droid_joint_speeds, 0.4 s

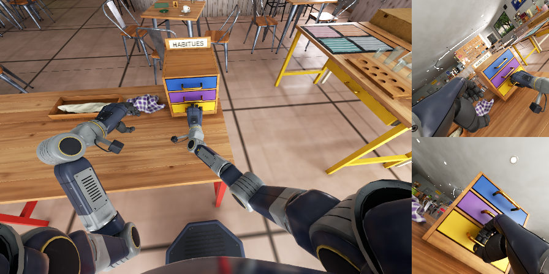R joints -23 36 -15 32 -120 -42 134, 708 15 66, 85 1 -52, 52 0 85, 2, tips 15 35 124, 20 52 123, 4 53 123, -13 54 121, -28 57 109. L joints 24 14 -3 121 39 -77 -28, 502 219 240, 47 -17 -86, -81 29 -50, 40, tips 15 -19 124, 21 -74 126, 4 -74 125, -13 -75 122, -28 -76 109. Torso joints 591. Base. Head -6 54. Camera 106 -6 662, 58 -6 -81, -10 -100 0

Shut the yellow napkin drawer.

[0.00, 0.00, 0.00, 0.00, 0.00, 0.00, 0.00, 0.87, -0.001, -0.019, 0.002, 0.002, 0.021, 0.004, 0.000, 0.019, 0.004, 0.000, 0.022, 0.000, 0.000, 0.019, 0.000, 0.00, 0.00, 0.00, 0.00, 0.00, 0.00, 0.00, 0.58, 0.000, 0.000, 0.000, 0.000, 0.000, 0.000, 0.000, 0.000, 0.000, 0.000, 0.000, 0.000, 0.000, 0.000, 0.000, 0.000, 0.000, 0.000, 0.000, 0.00, 0.00]
